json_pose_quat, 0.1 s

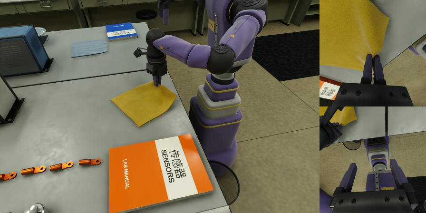R 327 22 261, 0 0 -100, 0 -100 0, 68. L 384 157 63, 0 0 -100, -87 -50 0, 4. Camera 487 756 495, -13 -72 -68, -98 20 -3
{"right": {"position": [0.327, 0.022, 0.261], "rotation": [0.001, 1.000, 0.000, -0.001], "gripper": 0.068}, "left": {"position": [0.384, 0.157, 0.063], "rotation": [0.001, 0.866, -0.500, 0.001], "gripper": 0.004}}

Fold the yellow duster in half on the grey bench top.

{"right": {"position": [0.327, 0.023, 0.261]}, "left": {"position": [0.412, 0.173, 0.080], "rotation": [0.000, 0.866, -0.500, -0.002], "gripper": 0.000}}
